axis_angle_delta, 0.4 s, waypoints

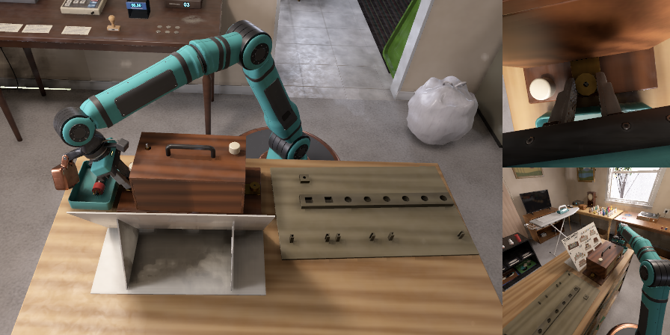R 496 -581 44, 2 45 -89, 100 -5 0, 27. Camera 1329 -367 954, -68 11 -72, 11 99 5

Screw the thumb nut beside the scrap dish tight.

position: -0.1 0.2 0.1; rotation: 0.01 0.00 -1.00 50.0; gripper: 1.9
